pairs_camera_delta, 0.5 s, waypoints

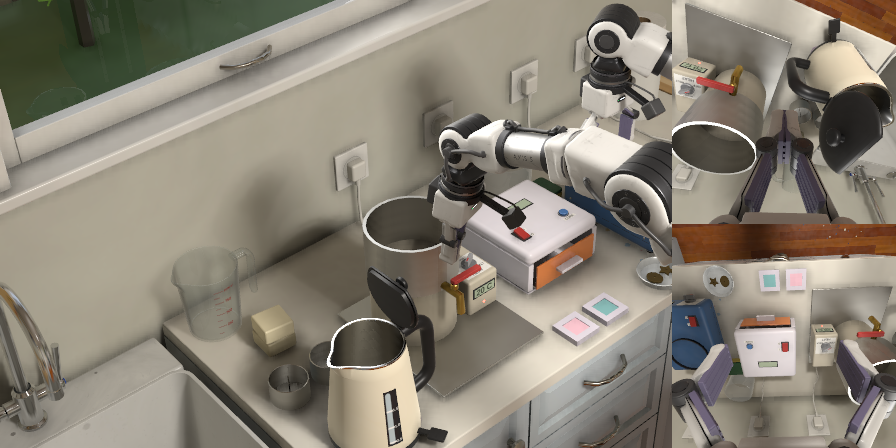R 443 -121 1850, 7 81 59, -78 41 -47, 96. L 180 46 1764, -6 75 65, -57 51 -64, 0. Camera 1397, -7 -81 -59

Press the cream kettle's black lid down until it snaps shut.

R: position x=+1 y=+1 z=+0 | L: position x=-33 y=+15 z=+22 rotation rx=+1.6 ry=-5.3 rz=-0.5
